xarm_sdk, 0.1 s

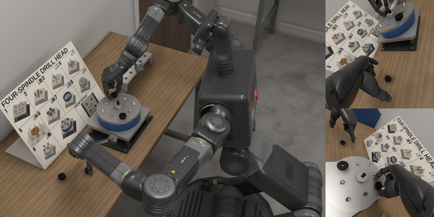R 473 16 131, -1 0 -100, 87 50 0, 8, tips -2 31 124, 31 61 125, 7 45 69, -10 42 62, -22 41 56. L 484 313 68, 0 0 -100, -53 85 0, 72, tips 15 12 123, 15 -106 124, 6 -44 74, -10 -40 66, -21 -39 60. Camera -45 1357 1391, 17 -71 -68, -97 -23 0
right.set_servo_cartesian([472.9, 15.6, 130.8, -179.9, -0.3, 120.0])
right.set_gripper_position(68)
right.move_thumb(-2.2, 30.5, 124.3)
right.move_index(31.2, 61.5, 125.3)
right.move_middle(6.8, 44.9, 68.9)
right.move_ring(-10.4, 41.6, 61.7)
right.move_little(-21.8, 41.3, 55.6)
left.set_servo_cartesian([484.0, 312.8, 67.8, -180.0, -0.3, -147.8])
left.set_gripper_position(637)
left.move_thumb(14.8, 11.9, 122.8)
left.move_index(15.3, -106.1, 123.5)
left.move_middle(5.9, -44.1, 74.3)
left.move_ring(-9.7, -39.8, 66.3)
left.move_little(-20.9, -39.4, 59.7)

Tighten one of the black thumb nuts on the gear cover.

right.set_servo_cartesian([472.8, 15.7, 130.9, -179.9, -0.3, 120.0])
right.set_gripper_position(0)
right.move_thumb(5.7, 40.6, 123.3)
right.move_index(25.9, 52.0, 122.7)
right.move_middle(6.8, 44.9, 68.1)
right.move_ring(-10.4, 41.6, 61.8)
right.move_little(-21.6, 41.3, 55.7)
left.set_servo_cartesian([484.0, 312.7, 67.9, -180.0, -0.3, -147.8])
left.move_thumb(14.9, 12.0, 122.8)
left.move_index(15.5, -105.7, 123.6)
left.move_middle(5.9, -44.1, 74.2)
left.move_little(-20.7, -39.4, 59.8)
